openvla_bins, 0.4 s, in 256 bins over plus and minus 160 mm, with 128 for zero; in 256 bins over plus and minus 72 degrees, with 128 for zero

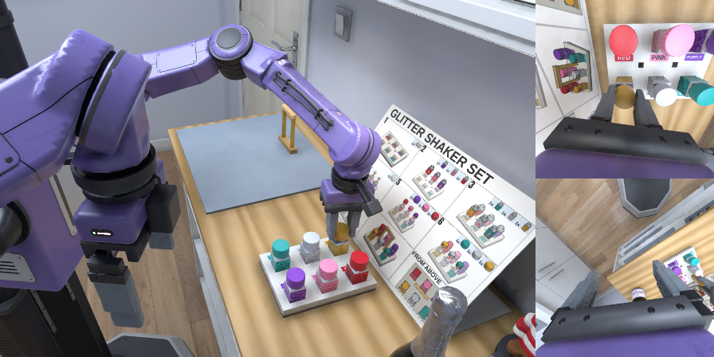R -133 104 419, -1 81 59, 9 -59 81, 94. L 155 110 818, -1 81 59, -99 8 -12, 34. Base. Camera 654, 1 -81 -59

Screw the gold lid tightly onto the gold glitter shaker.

128 128 128 128 128 128 255 128 129 128 127 177 163 64 128 128 128
